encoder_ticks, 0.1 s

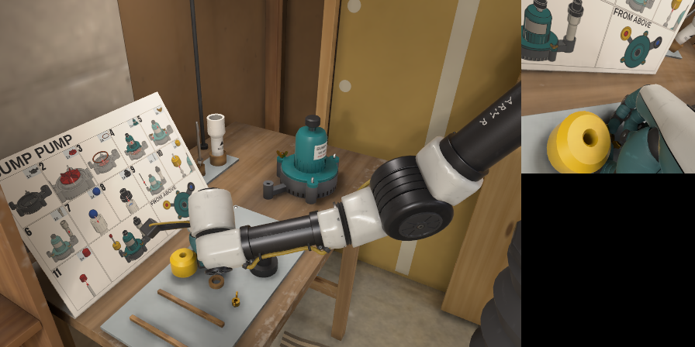R joints 20 19 53 -20 -68 87, 447 -512 805, 0 0 -100, 8 -100 0, 2, tips 18 33 106, 18 58 108, 6 43 69, -10 40 61, -21 39 56. Torso joints 462. Base. Camera 453 141 1410, -17 -83 -52, -98 20 0
2279,2264,2648,1816,1272,3033,2,18,33,106,18,58,108,6,43,69,-10,40,61,-21,39,56,462,0,0,2048

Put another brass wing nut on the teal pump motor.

2269,2269,2688,1826,1243,3021,0,18,36,105,19,53,106,6,43,66,-10,40,58,-20,39,54,462,0,0,2048
